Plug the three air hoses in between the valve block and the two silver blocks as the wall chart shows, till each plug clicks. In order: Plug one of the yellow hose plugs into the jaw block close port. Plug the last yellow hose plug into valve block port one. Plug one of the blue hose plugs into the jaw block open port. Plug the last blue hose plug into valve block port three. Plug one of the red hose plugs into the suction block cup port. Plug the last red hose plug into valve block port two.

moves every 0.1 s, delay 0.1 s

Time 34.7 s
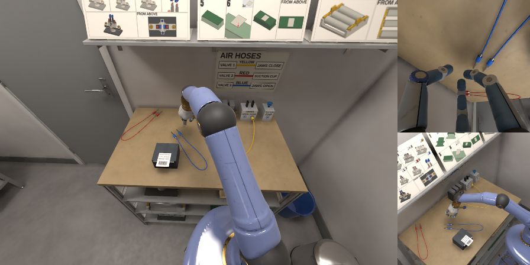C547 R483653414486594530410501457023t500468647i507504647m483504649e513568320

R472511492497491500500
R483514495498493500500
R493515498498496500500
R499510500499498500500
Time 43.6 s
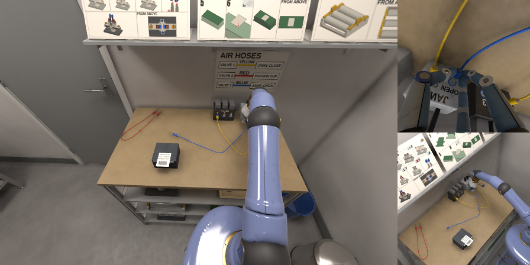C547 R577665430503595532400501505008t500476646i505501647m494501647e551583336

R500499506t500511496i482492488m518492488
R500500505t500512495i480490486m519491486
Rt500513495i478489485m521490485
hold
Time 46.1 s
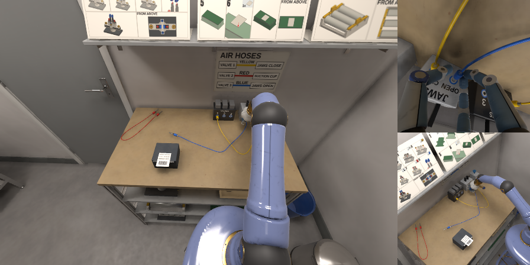C547 R577666431505587549400504502017t500468647i507504647m492504647e551575332

hold
Rt500503500i497498500m504498500
Rt500506500i496498500
Rm504498499
Rt500506500m502499499
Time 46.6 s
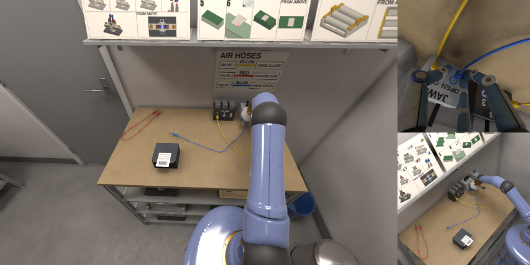C547 R577666431505587549400505503015t500470647i507503648m493504648e550575331

Rt500506500
Rt500506500
Rt500506498i489494494m511494494
R499500501t500518491i475486481m525485481
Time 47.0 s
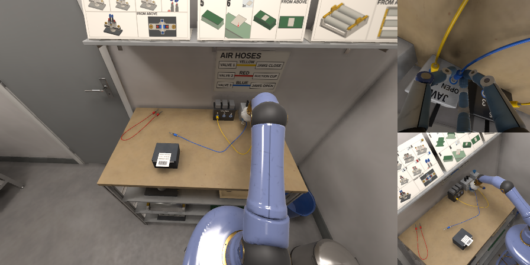C547 R577666431505587549400505503011t500476647i506503648m493504648e550575331

R499500504t500528483i464479464m536479465
R500500507t500531481i462479459m538478460
R500500508i462479460m538478460
R500500509
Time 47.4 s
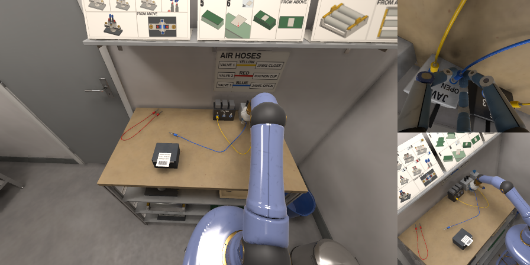C547 R577666432505587549400505503006t500478646i505502647m495503647e550576333

R500500511
R501500512501499500500
R501500512
R500500511
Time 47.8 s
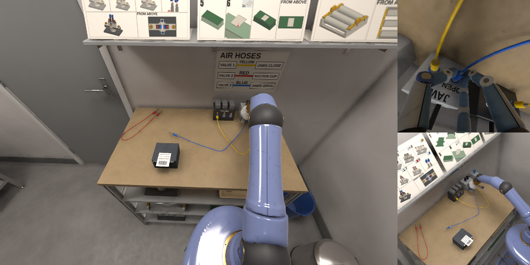C547 R577666435505587549400505502006t500479645i505502647m496503647e550579334

hold
hold
R500500508
R500500506
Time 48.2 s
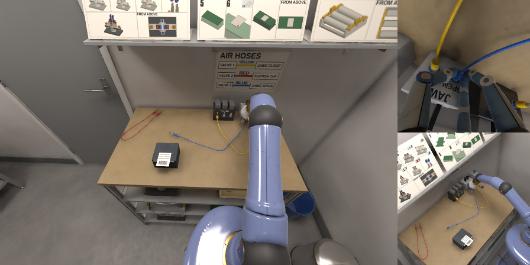C547 R577666436505587549400504503005t500478645i506502647m497503646e550580335

R500500505
R500500504
hold
hold
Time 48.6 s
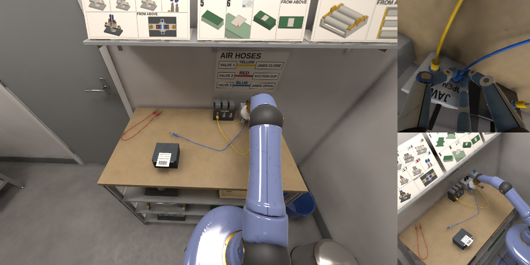C547 R577666436505587549400505503005t500478645i506502647m496502647e550579335

Rt500512494i474486479m523486481
Rt500484500i501502499m497501500
Rt500484499
Rt500484498m497502500
Rt500495500m495503501
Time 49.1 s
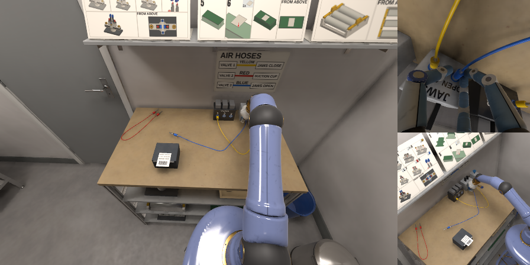C547 R577666436505587550400505502017t500465645i509503647m497503646e551580334

Rt500505501m491503502
Rt500509501m488502502
Rt500508501m485502504
Rm483501505
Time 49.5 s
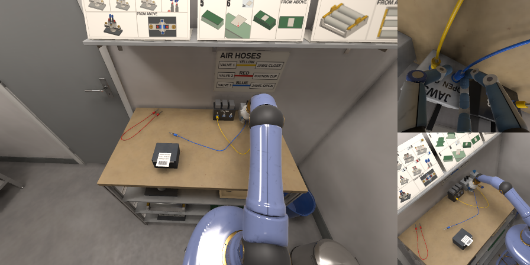C547 R577667436505587550400505502016t500468645i509504647m496504645e551579334

Rm480501506
Rm481499506
Rm482498506
Rm483497506
R500495500m483497505
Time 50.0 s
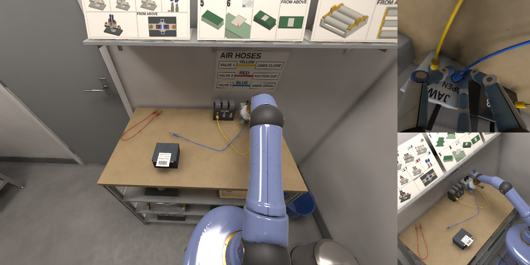C547 R577667436505587550400505502015t500471646i508504647m493504647e551579334

R499491495499500500500
R497483488499498501500m486499502
R492478481498496501500m494502500
R479478477497495501500t500499500m507504497
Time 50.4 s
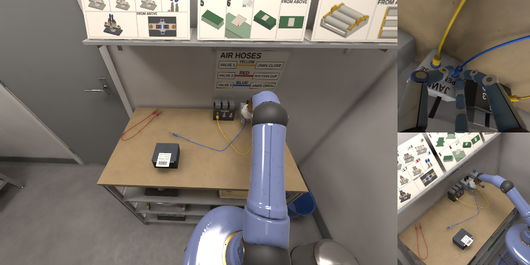C547 R576662432503587549400504499023t500471646i507504647m480501650e551575331

R464481478497494501500t500498501m512503497
R450488482496493500500m511501497
R442494485496492500500t500498501e472487491
R439497488496492501500e471491492
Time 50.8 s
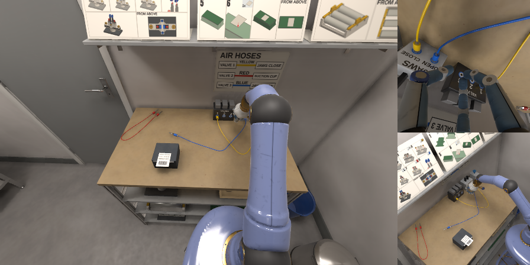C547 R559655424499589546401504490017t500469646i507504646m490505647e545564324

R440497489496493501500
R439498488496493500500
R438498488496492500500m501500500
R437498487497492500500
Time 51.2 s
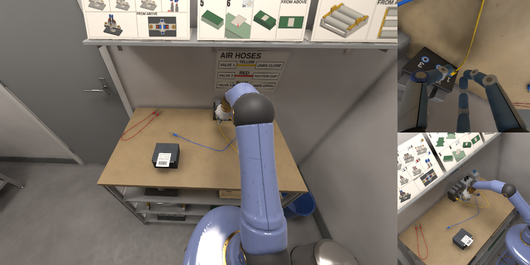C547 R532654418493591541402502479017t500468647i507504646m492504647e533561321

R438498488497493500500
R438498488496493500500
R438499488496492500500e474505496
R438498487497492501500e473506496
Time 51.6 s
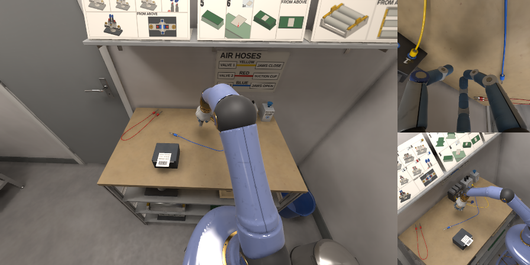C547 R505654413490593535405501468017t500468647i507504646m492504647e522561318

R438498487497493500500
R442499488497493500500
R447500490497493500500
R457503492498493500500
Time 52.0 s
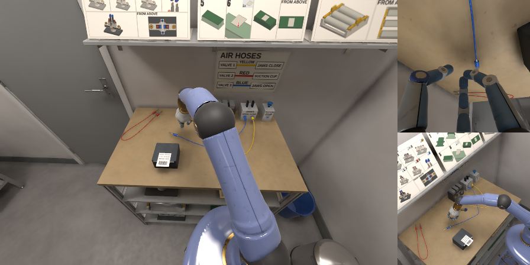C547 R479653408486595529409500458017t500468647i507504646m492504647e511565317

R467508494498494500500
R478513497498495500500
R488515499498496500500
R496511499
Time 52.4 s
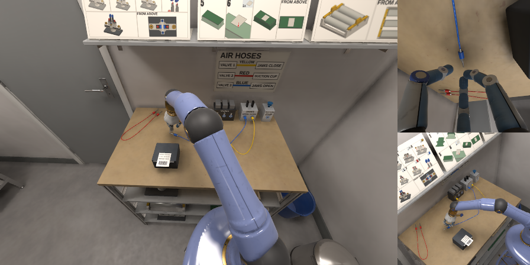C547 R466657406485596525413499450017t500468647i507504646m492504647e505570319

R500506500
hold
R501500500500499500500
hold
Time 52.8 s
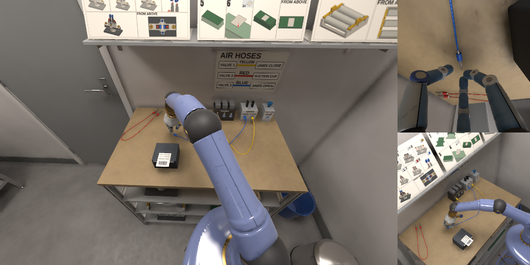C547 R465660406484596524414499449017t500468647i507504646m492504647e504572320

hold
R500501500500497500500
R501503501500494500500
R503506501500489500500
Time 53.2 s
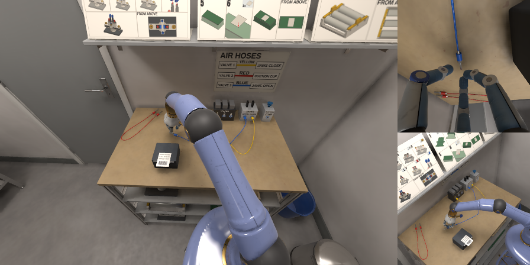C547 R465660406484596523416499446017t500468647i507504646m492504647e505572320

R504509500500485500500
R504510500500482501500
R503510500500481501500
R503510501500481500500
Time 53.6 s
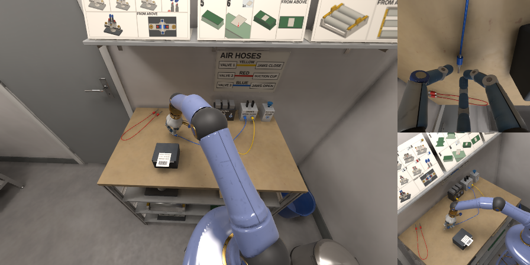C547 R466664406478596519431499428017t500468647i507504646m492504647e509574324

R503510501500482500500
R502512501500486500500
R502515500500490500500
R501514500
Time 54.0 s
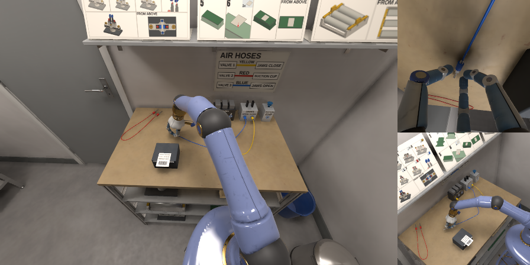C547 R467670407475596513450499413017t500468647i507504646m492504647e512579328

R500512499
R500509499
R500506500e497502500
Rt500499500e497501500
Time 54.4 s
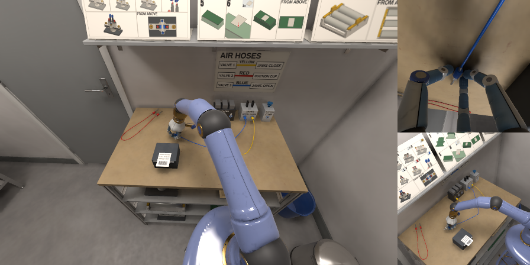C547 R467674407474596513452499412016t500469646i507504646m492504647e513581330

Rt500498500
Rt500497500i500501500
Ri500501501
Rt500501501i498499501m503498500
Rt500503501i497499501m504498500
hold
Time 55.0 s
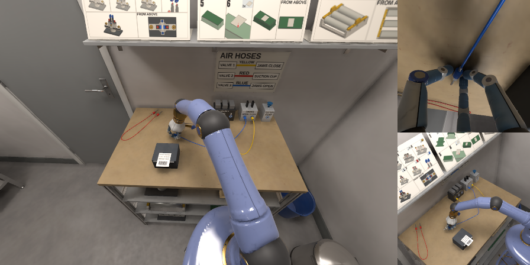C547 R467674407474596513452499412015t500469646i506503647m492504647e512581330

Rt500505500
Rt500505500
Rt500505500
Rt500505500
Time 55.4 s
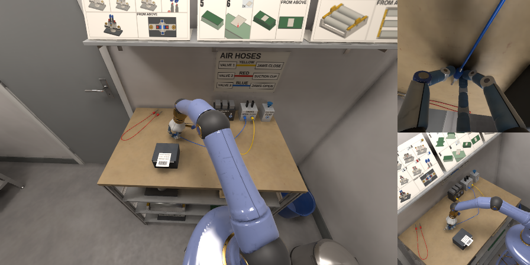C547 R467674407474596513452499412011t500474647i505503647m492503649e512581330

Rt500502500i496498498m507497497
R500502500t500505498i492495495m511495494
R500498500t500507497i488493492m515492491
R499494500t500508497i487493492m515492491
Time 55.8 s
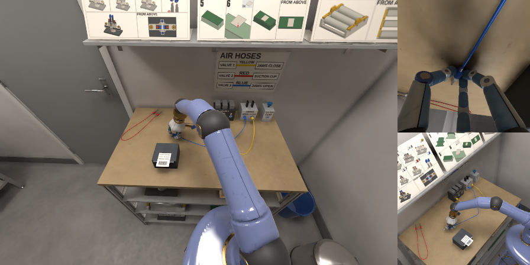C547 R467674407475596513452499412009t500475647i505502647m493503648e512581330

R499489500i488494493m514494492
R500487500t500505498i490495495m512495494
R500486500
R500487500
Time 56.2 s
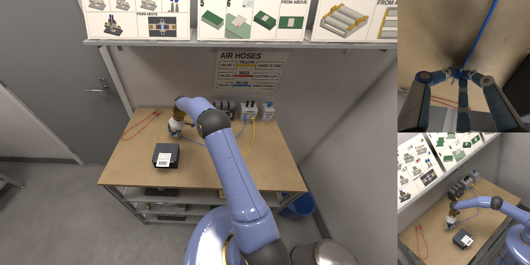C547 R467670407474596513452499412009t500475646i505502647m494502648e513580329

R500489500t500506498
R500491500
R500493500
R500496500
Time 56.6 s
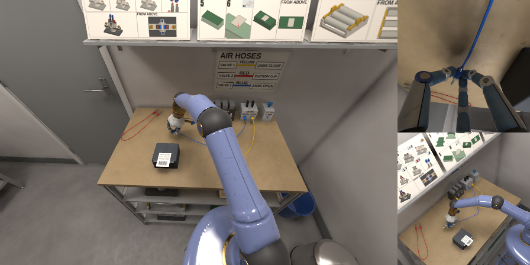C547 R467665407474596513452499412009t500475646i505501648m494502648e513578328

hold
hold
R501494500500501500500t500507498i488495493m513494492
R503488500500504500500t500510496i484493490m517492489
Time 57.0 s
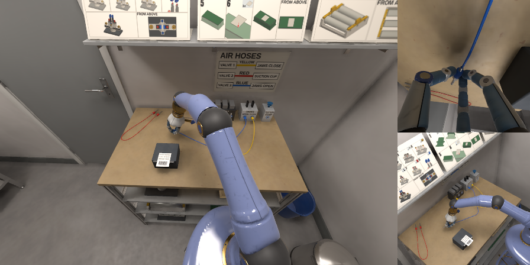C547 R467664407475596513452499413009t500475646i505501648m494502648e513577328

R511483500500509500500
R522481502500513500500t500511496i483492490m518492489
R536480503500516500500
R549482503500519500500t500512495i482491488m520491487
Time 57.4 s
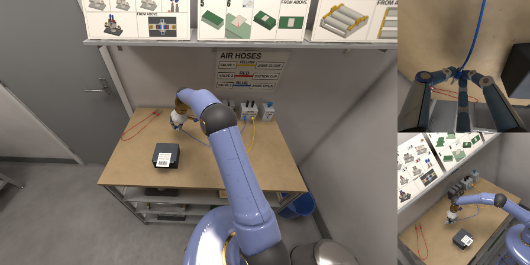C547 R474657408477596517439499421008t500476646i505501647m494502648e515572325

R557485503500520500500t500513494i480490486m522489485e516479486
R560488504500520499500t500515494i479489484m523488484
R562493504500520499500
R564497504500520499500
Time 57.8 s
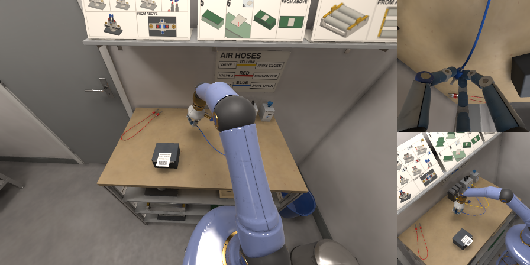C547 R499651409483596524418500443007t500476646i504501647m494501648e522562319

R563502504499520499500t500512495i482491487m521491486
R561506504499520499500t500511496i483492489m519492488
R560511505500520499500t500510496i484492490m518492489
R558514505500520499500e510504507
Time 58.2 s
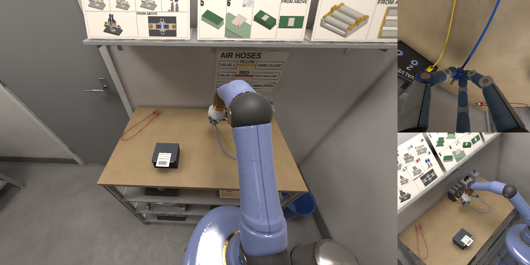C547 R527652410491596527405500470007t500476646i504501647m494501648e530559318

R553517509500519499500e507510512
R547519514501518499500t500511496i483491489m519491488e507516517
R536519519500515499500t500512495i481490487m521490486
R524517522500512499500t500514494i479489485m522489484
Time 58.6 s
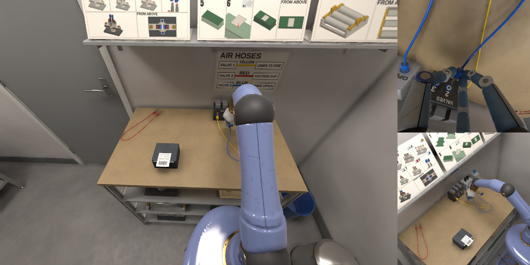C547 R550660414499596529400500497007t500476646i504501648m494501648e535564323

R512514521501508499500i478489484m523489483
R504509518501505500500t500515493
R501505512t500515494
R500503506t500513495i481490487m521490486
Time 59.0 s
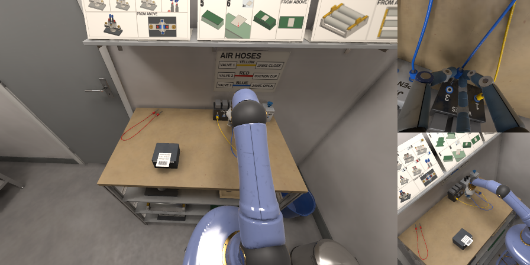C547 R554666422503596528400500508007t500477646i504501647m494501648e536574331

Rt500510496i484492489m518492489
hold
hold
R499498504500499500500
R499496508500498500500
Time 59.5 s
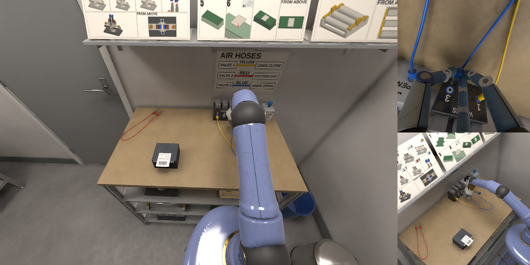C547 R554666423503596529400500508007t500476646i504501648m494501648e536575332

R499497509500497499500
R499498509
R500499509500499500500
R501499508
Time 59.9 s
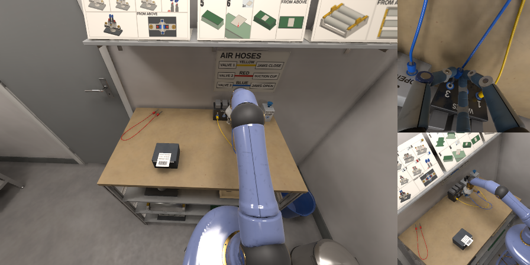C547 R554665427503596528400501505007t500476646i504501648m494501648e537578334

R501500507
R500500507
R500499507
R500500507
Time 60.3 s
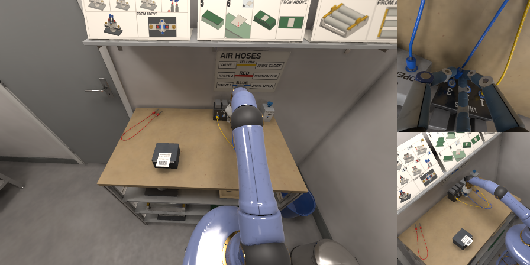C547 R554665430502596528400501505007t500476646i505501648m494501648e538582336

R500500507
R500500507
Rt500512495i481491487m520491487
Rt500513495i480490486m521490485
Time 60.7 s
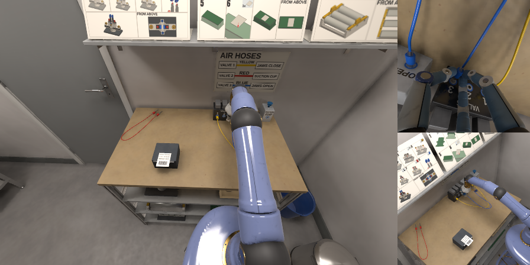C547 R554665433502596528400501505007t500476646i505501648m494501648e538586338

Rt500515494i478489484m523489483
hold
Rt500496499i495499496m505499496
Rt500493499i503504500m497504500
Rt500494498
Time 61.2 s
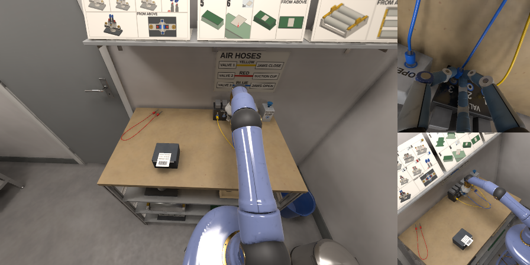C547 R554665433502596528400501505008t500476646i505501647m494501648e538586338

Rt500493499i501502499m500502499
Rt500496501
Rt500498502
hold
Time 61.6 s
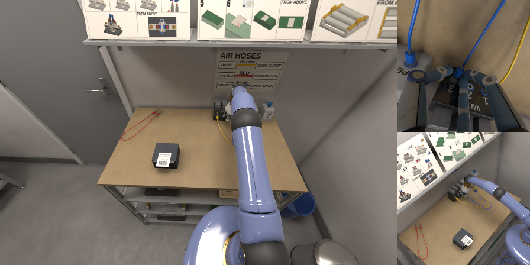C547 R554665434502596528400501505017t500468645i507504647m492504647e539586338

hold
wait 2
R500501499505499499500
R500503498510498498500
R500503497513498498500
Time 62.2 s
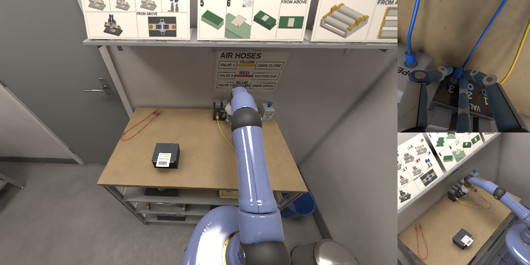C547 R554665433503595531400501504017t500468646i507504646m493504647e538584337

R500503497513499498500
R500502496510499498500
R499501497506499498500
R500500499503500499500
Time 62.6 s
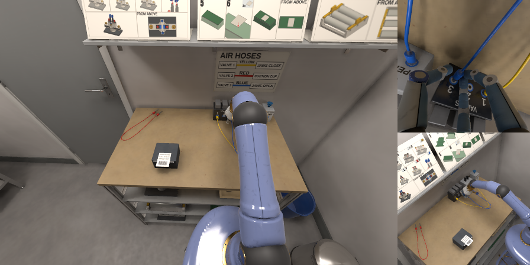C547 R554666433504588547400504502017t500468646i507504646m493504647e537575332

hold
hold
Rt500503500i498499500m503498500
Rt500505500i496498500m504498500
Rt500505500
